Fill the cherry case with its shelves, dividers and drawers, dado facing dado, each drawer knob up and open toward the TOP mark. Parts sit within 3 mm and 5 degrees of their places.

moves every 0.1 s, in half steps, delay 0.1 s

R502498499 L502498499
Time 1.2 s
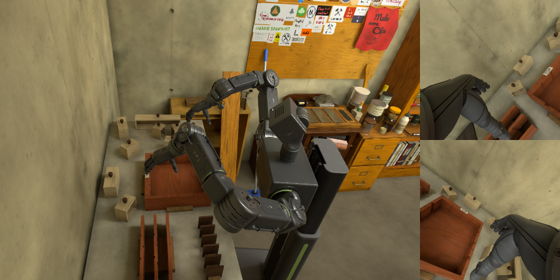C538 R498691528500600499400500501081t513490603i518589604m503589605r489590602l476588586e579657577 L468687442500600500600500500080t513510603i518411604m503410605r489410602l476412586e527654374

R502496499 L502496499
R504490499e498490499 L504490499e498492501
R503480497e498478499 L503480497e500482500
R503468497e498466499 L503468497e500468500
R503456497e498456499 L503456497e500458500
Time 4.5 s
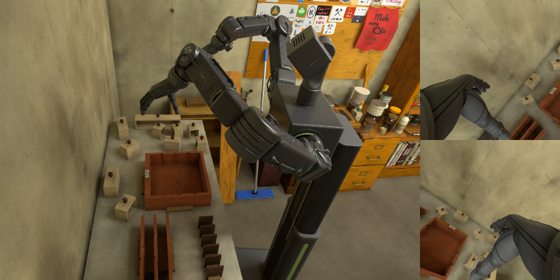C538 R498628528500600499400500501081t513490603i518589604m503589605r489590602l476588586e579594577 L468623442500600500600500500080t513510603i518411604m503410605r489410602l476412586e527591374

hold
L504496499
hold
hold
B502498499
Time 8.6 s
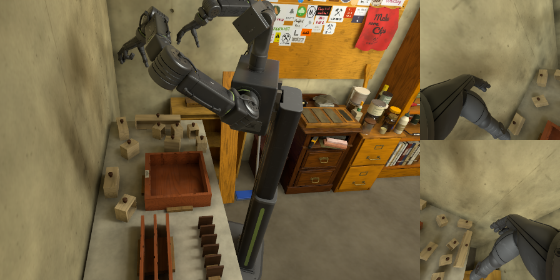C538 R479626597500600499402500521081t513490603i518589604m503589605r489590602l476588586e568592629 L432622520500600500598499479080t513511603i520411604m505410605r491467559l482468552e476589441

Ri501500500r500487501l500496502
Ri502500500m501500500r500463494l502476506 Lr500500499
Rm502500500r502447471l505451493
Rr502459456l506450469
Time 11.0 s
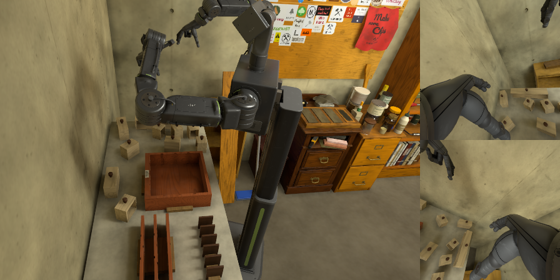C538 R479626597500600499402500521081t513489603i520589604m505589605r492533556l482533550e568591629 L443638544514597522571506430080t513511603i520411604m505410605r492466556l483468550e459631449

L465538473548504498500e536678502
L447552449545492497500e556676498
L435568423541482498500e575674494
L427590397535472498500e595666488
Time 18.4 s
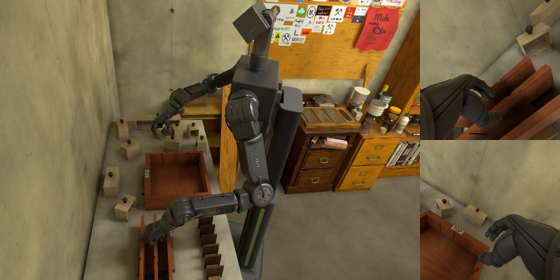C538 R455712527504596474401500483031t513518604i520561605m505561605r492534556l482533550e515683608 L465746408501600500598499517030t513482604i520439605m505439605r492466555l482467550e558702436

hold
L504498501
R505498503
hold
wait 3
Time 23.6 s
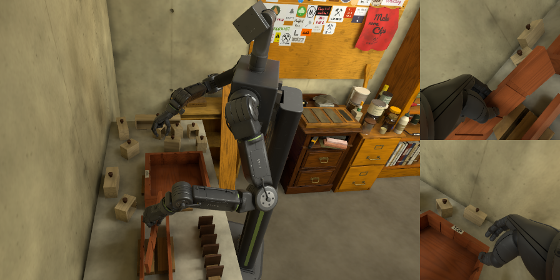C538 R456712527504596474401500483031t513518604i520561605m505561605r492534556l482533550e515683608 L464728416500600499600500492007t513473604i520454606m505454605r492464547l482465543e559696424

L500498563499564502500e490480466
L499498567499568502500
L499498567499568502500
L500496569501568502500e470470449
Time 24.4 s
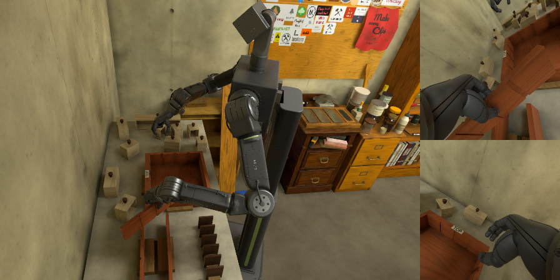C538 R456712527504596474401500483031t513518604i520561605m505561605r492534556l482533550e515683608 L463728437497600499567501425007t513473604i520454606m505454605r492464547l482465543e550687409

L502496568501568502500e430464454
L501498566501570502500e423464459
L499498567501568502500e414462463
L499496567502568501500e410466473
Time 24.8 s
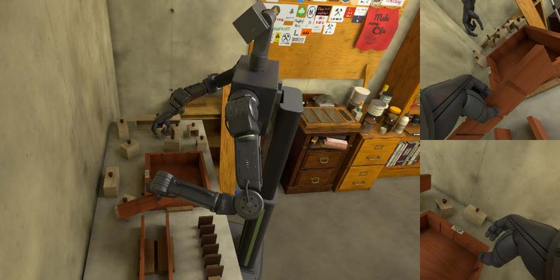C538 R455712527504596474401500483031t513518604i520561605m505561605r492534556l482533550e515683608 L463728447496600500537501407007t513473604i520454606m505454605r492464547l482465543e542683403

L499496565502568501500e404466479
L501496566502568501500e400470488
L501496565501568504500e400478501
L499494567503568503500e402488515
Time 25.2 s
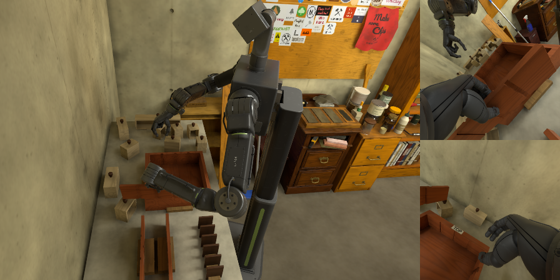C538 R455712527504596474401500483031t513518604i520561605m505561605r492534556l482533550e515682608 L463728458496600502498502400007t513473604i520454606m505454605r492464547l482465543e526677400

L499494567502568501500e406498526
L499496567502568501500e407506538
L499498567502568501500t503482493e409508546
L498498570502568501500e407504551
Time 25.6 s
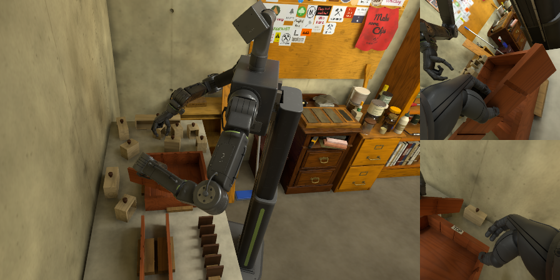C538 R455712527504596474401500483031t513518604i520561605m505561605r492534556l482533550e515683608 L463728469496600505460503408007t513473604i520454606m505454605r492464547l482465543e510676403

L498500570502568501500e399486551
L500500569502568501500e393468553
L499502565502568501500e392456558
L498502563502566501500e396452565
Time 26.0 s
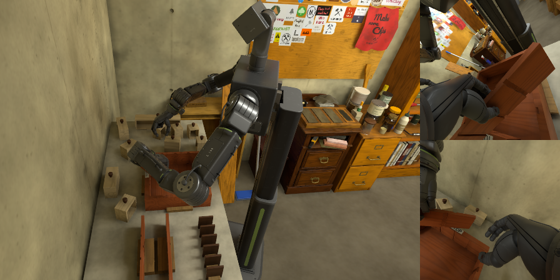C538 R455712527504596474401500483031t513518604i520561605m505561605r492534556l482533550e515683608 L462729480498600507427504431007t513473604i520454606m505454605r492464547l482465543e494675411

L498504557502560501500e406452568
L499502551501554502500e418456568
L501502544501546502500e434462564
L500502535501538502500e446468558
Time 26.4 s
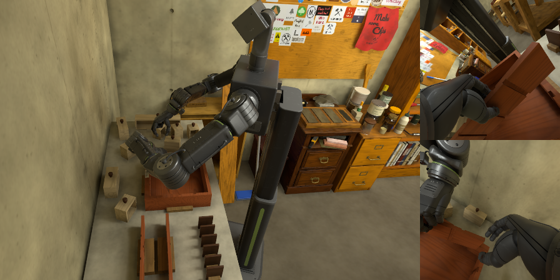C538 R455712528504596474401500483031t513518604i520561605m505561605r492534556l482533550e515682608 L461730490501600509408504462007t513473604i520454606m505454605r492464547l482465543e478667422

L502500529500528500500e460474548
L502500520500520500500e471482536
L502498512500512500500e484490522
Le491496513
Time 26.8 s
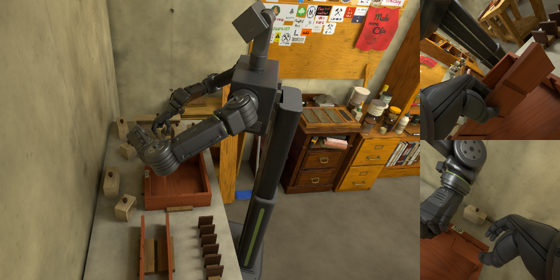C538 R456712528504596474401500483031t513518604i520561605m505561605r492534556l482533550e515682608 L461731495502600509402504480007t513473604i520454606m505454605r492464547l482465543e471662430

R502498499
hold
hold
hold
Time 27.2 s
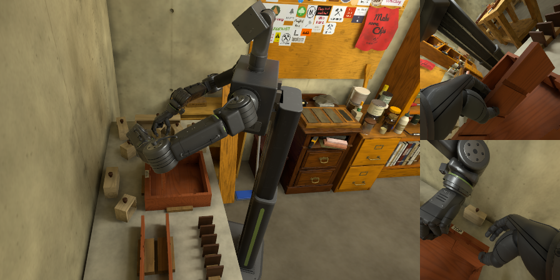C538 R455712528504596474401500483031t513518604i520561605m505561605r492534556l482533550e515683608 L461731496502600509402504483007t513473604i520454606m505454605r492464547l482465543e470662432

R500520500
R498542499
R495562497
R495566497
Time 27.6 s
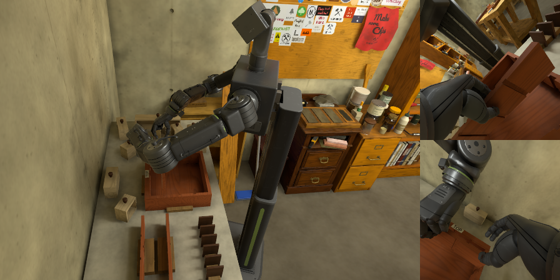C538 R455716527504596474401500483031t513518604i520561605m505561605r492534556l482533550e515683607 L461731496502600509402504483007t513473604i520454606m505454605r492464547l482465543e470662432

R498562499
R500556500
R502548499
R502542499
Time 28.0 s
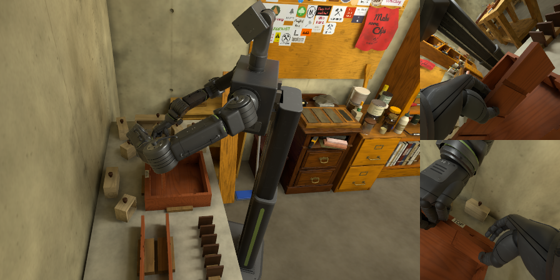C538 R454727527505596474401500483031t513518604i520561605m505561605r492534556l482533550e518687606 L461731496502600509402504483007t513473604i520454606m505454605r492464547l482465543e470662432

R502526499
R502514501
hold
Rt500502500i500497500m500497500
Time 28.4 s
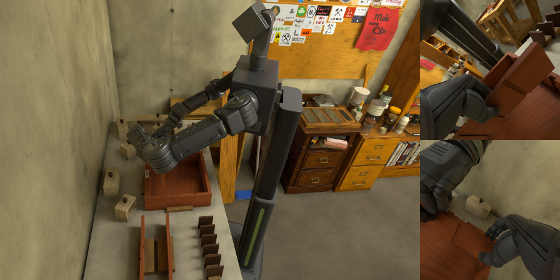C538 R454732527504596474401500483031t513518604i520561605m505561605r492534556l482533550e519689604 L461731496502600509402504483007t513473604i520454606m505454605r492464547l482465543e470662432

Rt500505500i500495500m500495500
Ri500495500m500495500
Rt500504500i500494500m500495500
Rt500503500i500494500m500495500
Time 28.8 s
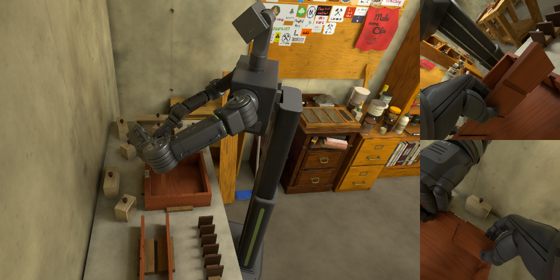C538 R454732527504596474401500483022t513522604i520556606m505556605r492534556l482533550e520689604 L461731496502600509402504483007t513473604i520454606m505454605r492464547l482465543e470662432

Rt500503500i500494500m500495500
Rt500503500i500494500m500495500
Rt500504500i500494500m500495500
Rt500504500i500494500m500495500
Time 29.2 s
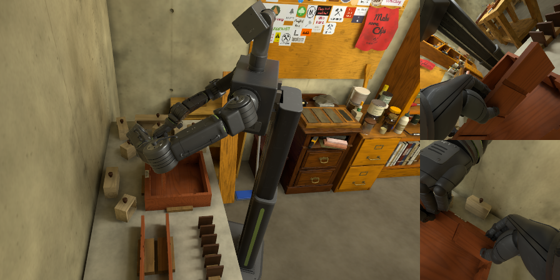C538 R454732527504596474401500483011t513525604i520548606m505549605r492534556l482533550e519689604 L461731496502600509402504483007t513473604i520454606m505454605r492464547l482465543e470662432

Rt500499500i500498499m500495500
Rt500501500i500498499m500498500
Rt500508498i499495498m500498498r500500499
Rt501515496i499493498m500496497r500500497l500500498
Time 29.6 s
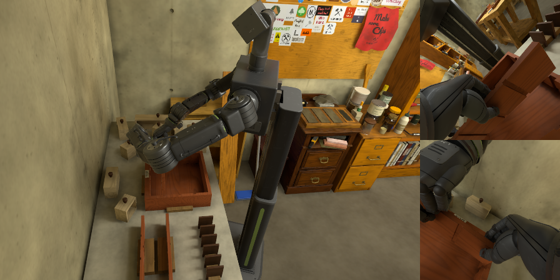C538 R454732527504596474401500483010t513524605i520546606m505546606r492534556l482533550e519689604 L461731496502600509402504483007t513473604i520454606m505454605r492464547l482465543e470662432

Rt501518494i498491497m500494496l501500498
hold
Rm499493497r500500498l501501498
Rr500500498
Ri498490496r500500498l500500498 L502500499502500499500
R504502501504500499500 L502506499506500498500e500500500
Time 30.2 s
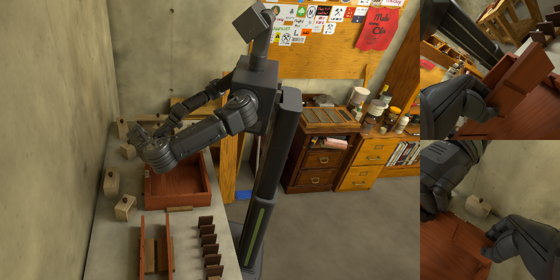C538 R454732527504596474401500483007t513527604i520546606m505547605r492534552l483533547e520689604 L461731496502600509402504483007t513473604i520454606m505454605r492464547l482465543e470662432

R504504499508500498500t502516495r500500498l500500498 L504512499508502500500e500498500
R504504499510500499500 L504514499510502499500e498496501
R504502499509500502500 L504512499509502502500e498494499
R506502500507500502500r500501498l500501498 L504510499509500502500e498494499
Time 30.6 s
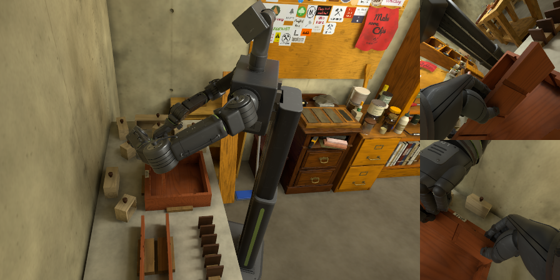C538 R454732527505597477401501484007t513526605i521546606m505546605r492534550l482533545e519689604 L461732496503599513402505484007t513473604i520454606m505454605r492464547l482465543e470662431

R506502500506500500500 L504506499e498494499
L504504499504500501500e496492501
Lt502483494m499509495e495494504
Rm500494497r499501499l500501500
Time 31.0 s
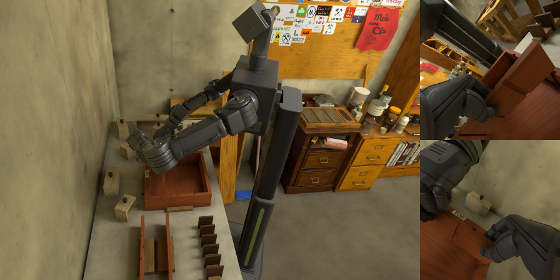C538 R455733527505598480401501484007t513526605i522546606m505546605r492535548l482534543e518689603 L461734496503599517401505484007t513473604i520454606m505454605r492464547l482465543e470661431

hold
L504498501
hold
hold
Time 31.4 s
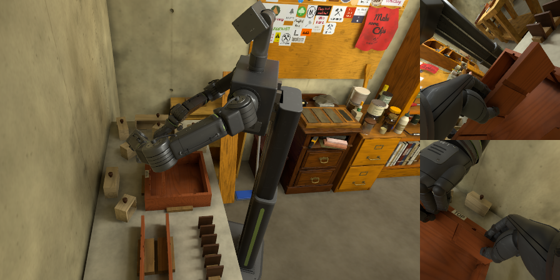C538 R454733527505598481401502484007t513526605i522546606m506546605r491536547l482535543e518689603 L461734496503598517401505484007t513473604i520454606m505454605r492464547l482465543e469660431

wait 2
R502502499 L500500500
R502506499 L500504500e493494511
R502508501 L500506500499500498500e491492513
R502508501 L501504502e489490514
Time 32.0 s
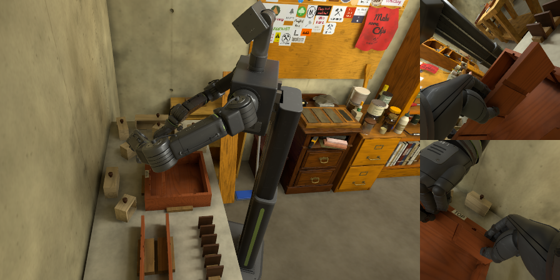C538 R454733527505598481401502484007t513526605i522546606m506546605r491536547l482535543e518689603 L461735496503598517401506484007t513473604i520454606m505454605r492464547l482465543e469660431

R501506502498500501500 L502502501e491490511
R501504502 L501502502498500501500e491490511
R502504501 L502502501e493492511
R504504501500502500500 L502502501e493490511
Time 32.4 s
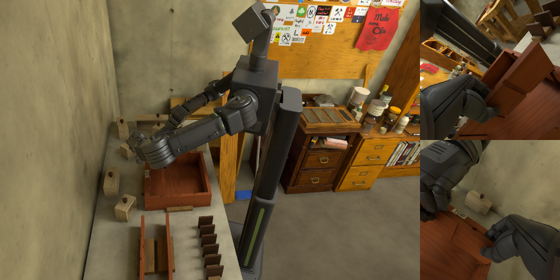C538 R454735527505598480401502484007t514526605i522546606m506546605r491536547l482535543e519690602 L461736496504599517401506484007t513473604i520454606m505454605r492464547l482465543e468658433

R504504501 L504502501
R502504501500500500500
hold
hold
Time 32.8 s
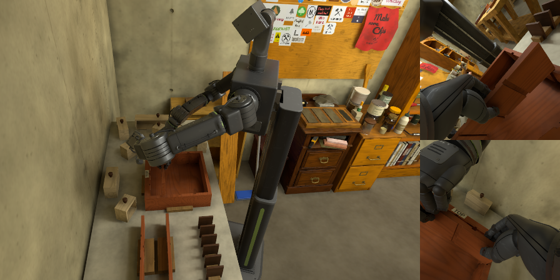C538 R454736527505598480401502485007t513526605i522546606m506546605r491536547l482535543e519690602 L461737496504599516401506484007t513473604i520454606m505454605r492464547l482465543e467657434

L502498499
Rt502517494i496490496m499495497
hold
hold
R502498501 L503500503501500502500
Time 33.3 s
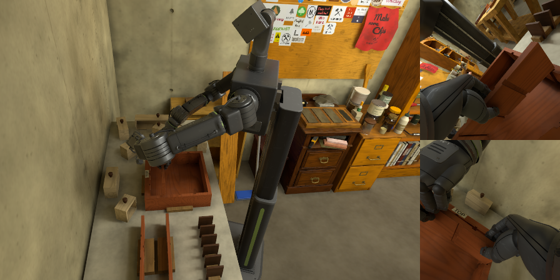C538 R454736527505598480401502484007t514527604i520546606m506547605r491536547l482535543e519690602 L461737496504599516401506484007t513473604i520454606m505454605r492464547l482465543e467657434

R503496503502500501500 L504500505502500501500
R504498505 L504502505t501483494i498510496
R503498503502500501500 L503500503502500501500
R502500501502500501500 L502502501502500501500
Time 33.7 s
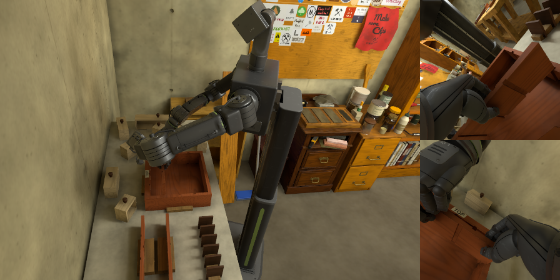C538 R454736528504598481401501484007t513527604i520546606m506547605r491536547l482535543e519690602 L461737497503598517401506484007t513473604i520454606m505454605r492464547l482465543e467657434

L502502499502500501500
R502500501502500501500 L502502499502500501500
L500500500502500501500
R502500501502500501500 L502500501502500501500
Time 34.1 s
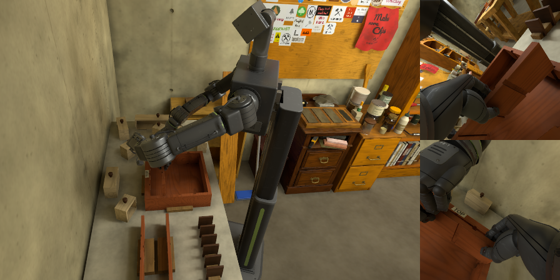C538 R454736528504598482401501484007t513527604i520546606m506547605r491536547l482535543e519690602 L461738496502598519401506484007t513473604i521454606m505454605r492464547l482465543e467658433

R502500501502498499500 L504502501
R502502501502498499500 L504504501502500501500
R502502499502500499500 L504504499
R502504499 L501504498
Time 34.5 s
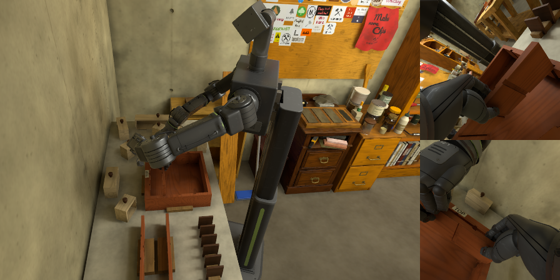C538 R455736528504599483401501483007t514527604i520546606m506547605r491536547l482535543e519690602 L462738496502598520401505484007t513473604i521454606m505454605r492464547l482465543e468658433

R504506499 L503506497
R504504499
hold
hold
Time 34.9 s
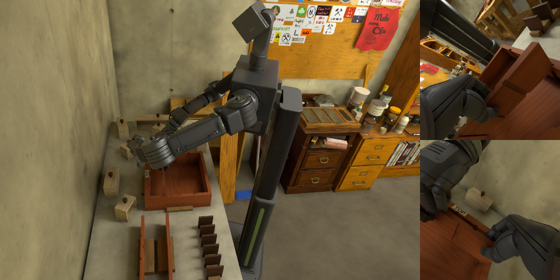C538 R455737527504599484401501484007t514527604i520546606m506547605r491536547l482535543e519690601 L462740496502598520401505484007t513473604i520454606m505454605r492464547l482465543e468659433

hold
R504506501501500502500 L502506501501500502500
R504516501501500504500 L504516501
R504530501 L504530501
R504542501e505508494 L504540499499500502500
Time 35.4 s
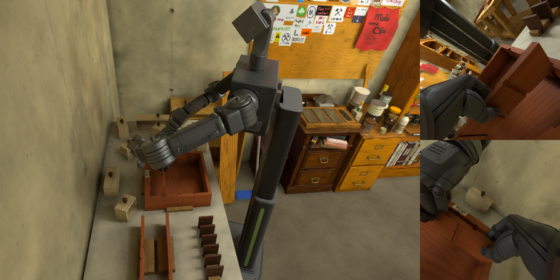C538 R455738527503599484401501484007t513527604i520546606m506547605r491536547l482535543e519691601 L462741496502598520401505484007t513473604i521454606m505454605r492464547l482465543e468659433

R502548501 L502546499
R502550501 L502548499i497511495
R502548501 L502546501
R502544501t501512496i498492497m499496498 L504542501t501487496i498508497m500506497e501522523
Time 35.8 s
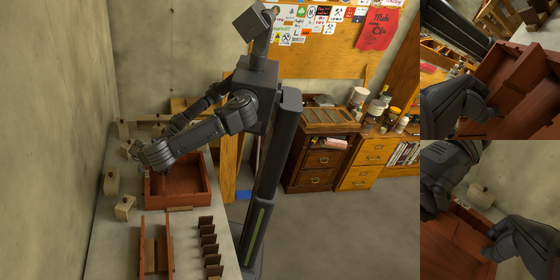C538 R455746527503599484401500484007t514527604i520546606m506547605r491536547l482535543e520692600 L462748496501598520401504484007t513473604i520454606m505454605r492464547l482465543e469664436

R502536501t500504499i500497499m500499499 L502534501t500495499i500503499m500502499
R502526499t500499500i500501500m500501500 L502526499t500501500i500499500m500499500
R502516499t500499500i500501500m500501500 L502514499i500498500m500498500
Rt500499500i499502500m500502500 Lt500501500i500498500m500498500
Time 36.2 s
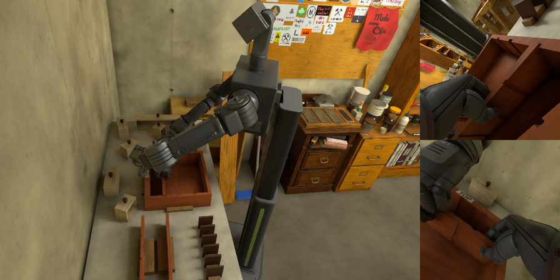C538 R455752527503599484401500484009t513526605i520547606m506548605r491536547l482535543e521694598 L462755496501598520401504484009t513475605i521453606m505453605r492464547l482465543e469667439

Rt500498500i500502500m500503500 Lt500502500i500498500m500498500
Rt500495500i500507500m500507500r500499501l500499501 L502500499t500505500i500493500m500493500r500500501l500500501
Rt500490500i500513499m500511500r500499504l500500502 Lt500510500i500487500m500488500r500502503l500501503
Rt500494500i500511499r500499503l500499503 Lt500507500i500489500r500501505
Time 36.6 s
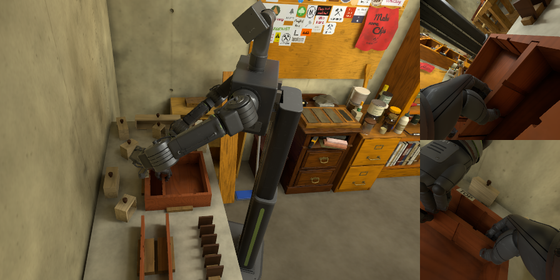C538 R455754527502599484401500484016t513523605i520550606m506551605r491536547l482535543e522695597 L462756496501598520401504484015t513478604i521450606m505450605r492464547l482465543e469668439

Rt500498500r500499506 Lt500502500r500501503l501501504
Ri500502500l501498503 Li499498500r500500502l500500503
Rl501499503 Lt500498500r500500502
Rr500500502l501499503
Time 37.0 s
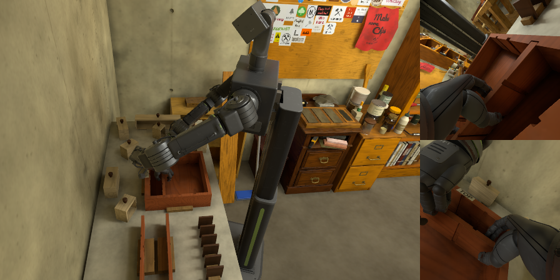C538 R455754527502599484401500484031t513518605i520561605m506560605r491534554l482533547e522695597 L462756496501598520401504484031t513483605i520439606m505439605r492466552l482466548e469668439

Lr500500502l500500501
Lr500500503l501501502
R502484501l500500501 L502482499
R502456501 L502452499
R502426499 L500420500
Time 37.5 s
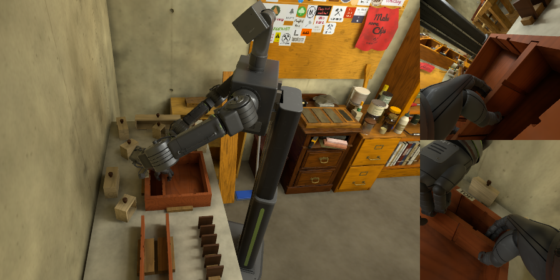C538 R455753527503599484401500484030t513518605i520561605m506560605r491534555l482533549e522695597 L462756496501598520401504484030t513482605i520439606m505439605r492466555l482467550e469667439

R504406499e480474525 L502396501e489442464
R504404499e478472523 L502394501e490440467
R502416501 L502404501e492444473
R502438501 L502428501e497464482
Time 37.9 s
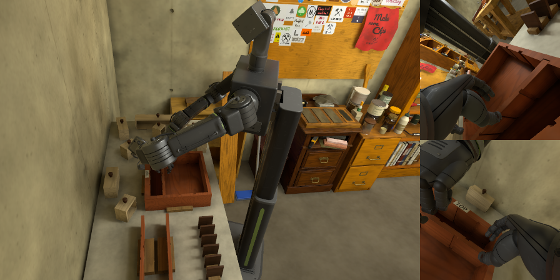C538 R455740527502599484401500484030t513518605i520561605m506560605r491534555l482533550e519691601 L462741496500598520401503484030t513482605i520439606m505439605r492466556l482467550e468659433

R502464501
hold
hold
hold
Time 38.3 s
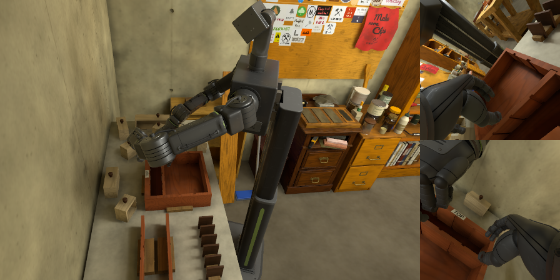C538 R455732527502599484401500484030t513518605i520561605m506560605r491534555l482533550e518689602 L462732496500598520401503484030t513482605i520439606m505439605r492466556l482467550e468654430

hold
B496498505
B486492518
R504498501 L506496500 B473483535
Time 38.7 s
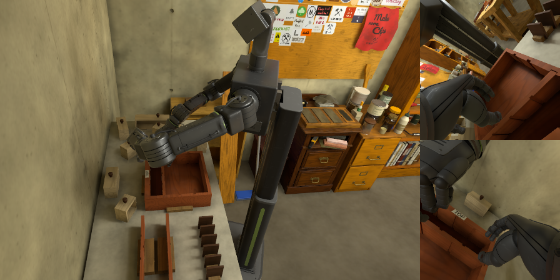C538 R456732525503599484402500482030t513518605i520561605m506560605r491534555l482533550e518689602 L463732494501598520402504482030t513482605i520439606m505439605r492466556l482467550e472654429

B462476548
R516494504499500502500 B458473552
B462475548
B472482536
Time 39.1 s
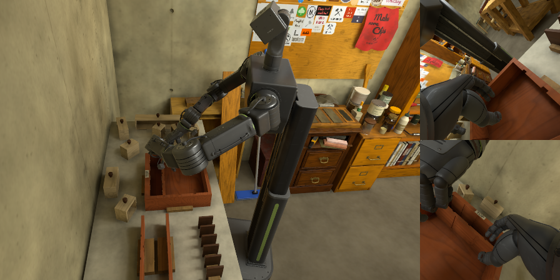C538 R473731518504599485405499470030t513518605i520561605m506560605r491534555l482533550e522689603 L484731489497598520405503470030t513482605i520439606m505439605r492466556l482467550e495654424

B486492518
hold
hold
hold
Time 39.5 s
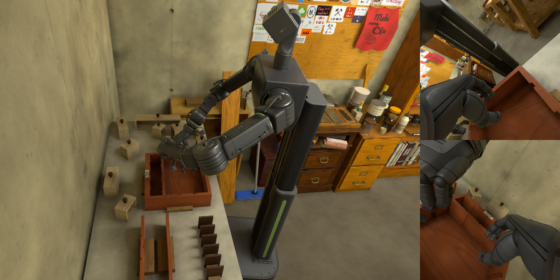C538 R477732517505599485406499465030t513518605i520561605m506560605r491534555l482533550e524689602 L490732487497598519406504466030t513482605i520439606m505439605r492466556l482467550e508654424

hold
hold
hold
hold
